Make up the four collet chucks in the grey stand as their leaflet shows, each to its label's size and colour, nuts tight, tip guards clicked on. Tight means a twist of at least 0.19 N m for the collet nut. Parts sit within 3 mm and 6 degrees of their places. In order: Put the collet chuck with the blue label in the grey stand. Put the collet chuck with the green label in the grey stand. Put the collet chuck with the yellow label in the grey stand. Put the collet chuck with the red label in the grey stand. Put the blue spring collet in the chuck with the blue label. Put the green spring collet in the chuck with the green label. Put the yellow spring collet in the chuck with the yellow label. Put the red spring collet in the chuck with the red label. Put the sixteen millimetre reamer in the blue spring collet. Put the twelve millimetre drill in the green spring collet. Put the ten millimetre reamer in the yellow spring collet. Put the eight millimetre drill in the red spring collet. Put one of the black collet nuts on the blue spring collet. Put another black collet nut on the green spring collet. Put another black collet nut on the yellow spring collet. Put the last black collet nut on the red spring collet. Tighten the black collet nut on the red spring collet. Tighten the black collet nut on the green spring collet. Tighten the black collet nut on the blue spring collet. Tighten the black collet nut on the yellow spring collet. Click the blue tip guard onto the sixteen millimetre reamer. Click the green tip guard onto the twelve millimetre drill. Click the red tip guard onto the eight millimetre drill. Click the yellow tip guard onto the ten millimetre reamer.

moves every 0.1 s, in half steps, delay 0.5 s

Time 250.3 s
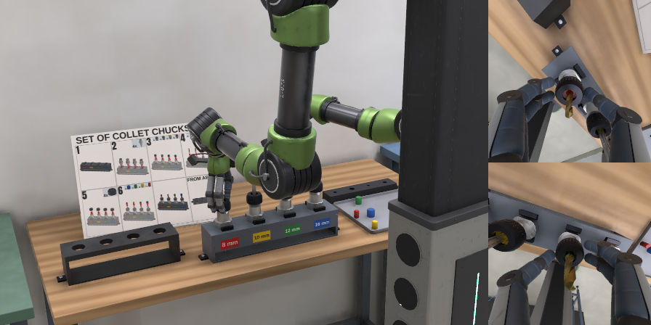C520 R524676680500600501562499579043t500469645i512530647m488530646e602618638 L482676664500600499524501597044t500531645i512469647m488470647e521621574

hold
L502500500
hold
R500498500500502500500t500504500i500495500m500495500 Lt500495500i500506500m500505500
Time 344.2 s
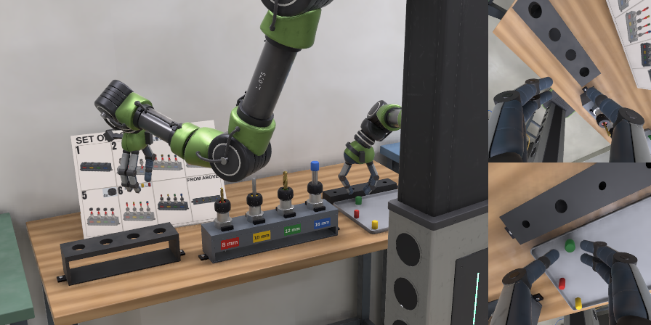C520 R581701736501600500600499508030t500476645i512524646m488523647e614614658 L433654649500600501538499592051t500535646i512467646m488467647e497614585

Rt500498501
Rt500497501
Rt500505500i500495500m500495500
Rt500505500
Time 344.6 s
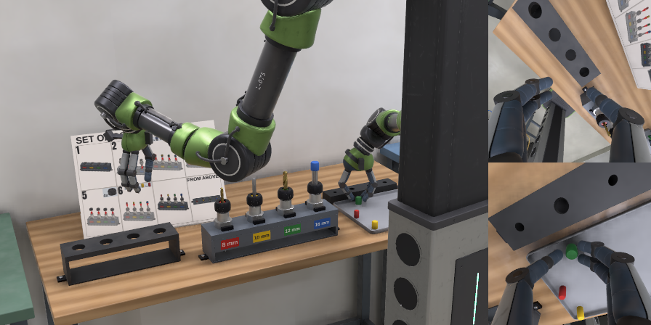C520 R580706736500600500600500508020t500482644i512520646m488519646e613613661 L433654649500600501538499592051t500535646i512467646m488467647e497614585

Rt500505500i500495500m500494500
Rt500505500i500495500m500495500
Rt500505500i500495500m500494500
Rt500499500i500495500m500500499
Rt500503499i500498499m500497499
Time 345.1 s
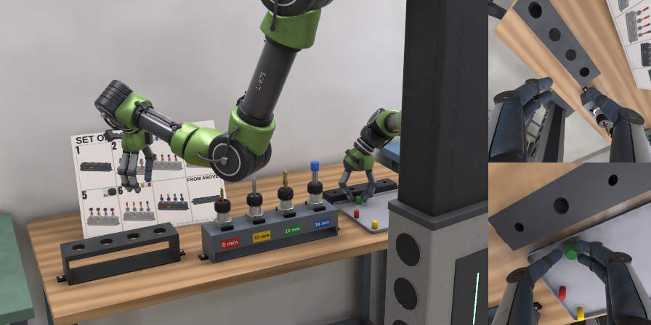C520 R580706736500600500600500508019t500482646i512517647m488518647e613613661 L433654649500600501538499592051t500535646i512467646m488467647e497614585

Rt500506497i500497498m500495498
hold
Rt500505498i500498499m500496499
hold
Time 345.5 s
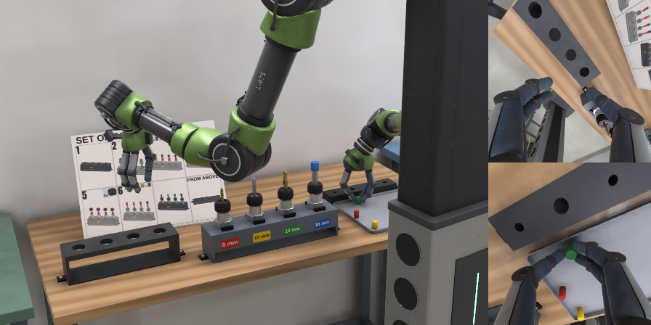C520 R580706736500600500600500508011t500485646i512513647m488514648e613613661 L433654649500600501538499592051t500535646i512467646m488467647e497614585

Ri500497499
R502494498
R502472496
R500442496
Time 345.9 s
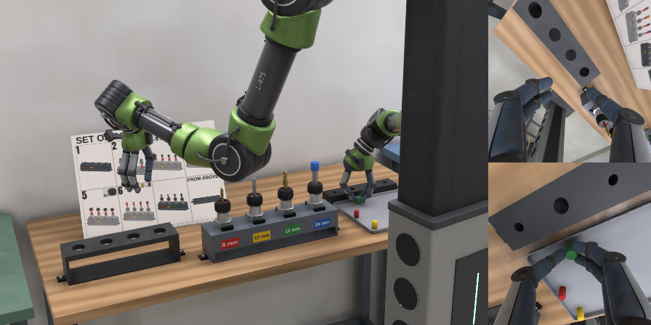C520 R580706736500600500600500508010t500486645i512513646m488513647e613613661 L433654649500600501538499592051t500535646i512467646m488467647e497614585

R492410490
R481388478
R467380465m500495498
R455382453t500505499i500496499
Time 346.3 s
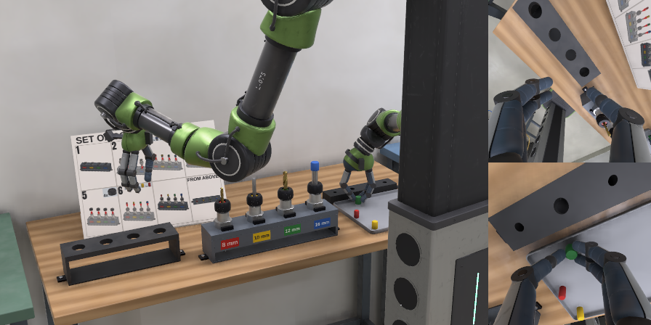C520 R580706736500600500600500508010t500486645i512513647m488514647e613613661 L433654649500600501538499592051t500535646i512467646m488467647e497614585

R442392441m500494498
R432402432t500506498
R424410426m500495498
R420418422
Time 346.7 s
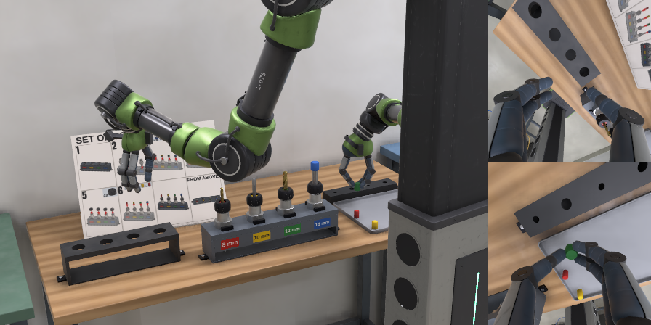C520 R579692735500600500600500508010t500486645i512513647m488514647e614615655 L433654649500600501538500592051t500535646i512467646m488467647e497614585

R418424418
R416432414
R414436412
R412442410
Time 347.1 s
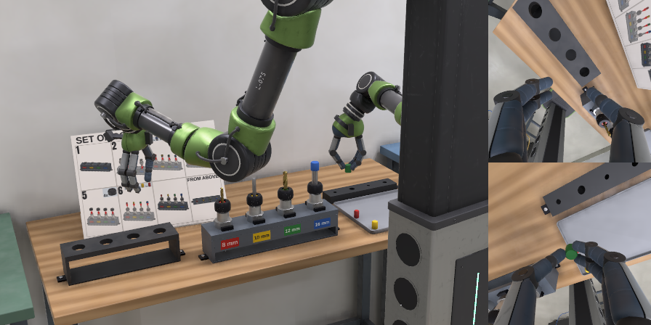C520 R569674726500600501600500508009t500486646i512512647m488513647e614618645 L433654649500600500538500592051t500535646i512467646m488467647e497614585

R410446410
R408452410
R406460408
R406466406
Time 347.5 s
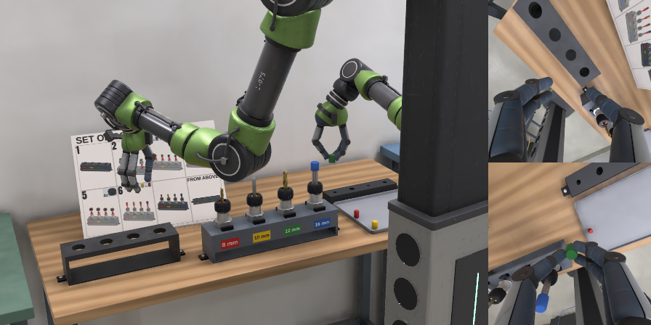C520 R556662713500600501600500508009t500486645i512513647m488513647e613620638 L433654649500600501538499592051t500535646i512467646m488467647e497614585

R410478410
R418492418
R438512438
R461528459
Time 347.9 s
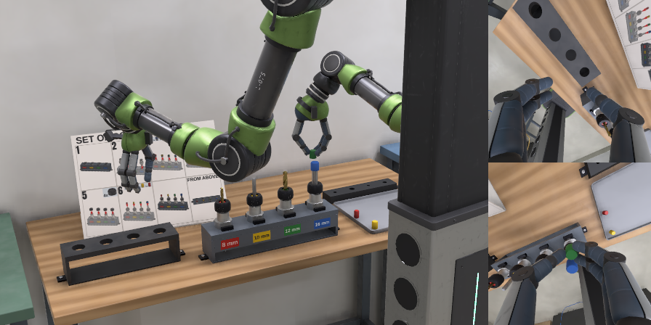C520 R541654698500600500600499508009t500486645i512513647m488513647e611620635 L433654649500600501538499592051t500535646i512467646m488467647e497614585

R483526480
R496516490
hold
Rt500505498i500495498
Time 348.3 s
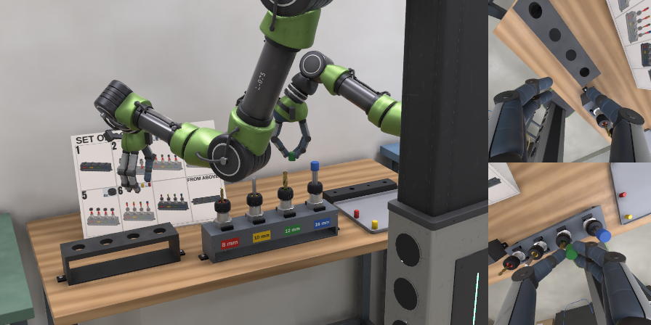C520 R526651684501600500600499508009t500486645i512513647m488513647e608620633 L433654649500600501538499592051t500535646i512467646m488467647e497614585

hold
R502498500
Rt500504499i500496499
Rt500503499i500497499m500496499
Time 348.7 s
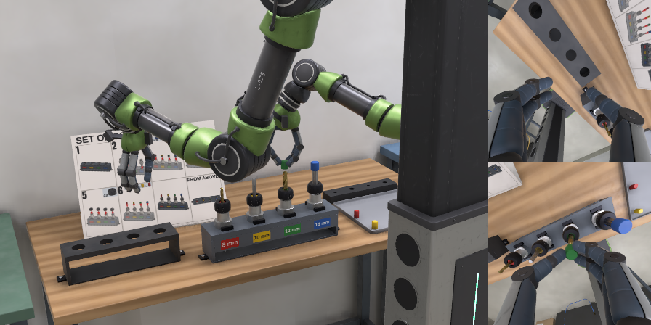C520 R523655680500600500600500508009t500487645i512513647m488513647e608620632 L433654649500600501538499592051t500535646i512467646m488467647e497614585

hold
R504498500
hold
hold
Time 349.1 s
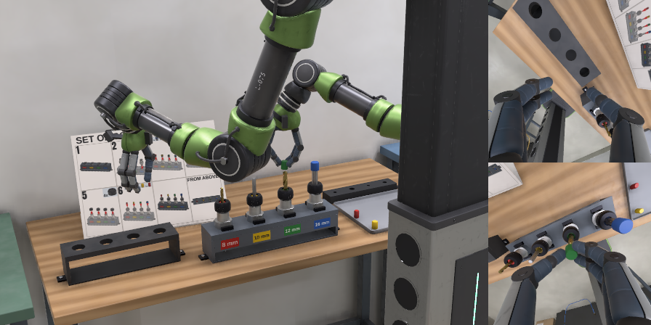C520 R523655680500600500600500508009t500486645i512512647m488513647e608620632 L433654649500600501538499592051t500535646i512467646m488467647e497614585

R504500500t500507498i500495498m500494498
R504500502t500509496i500493497m500493497
R506502504
R506506502i500493497m500492497
R504508502t500508497
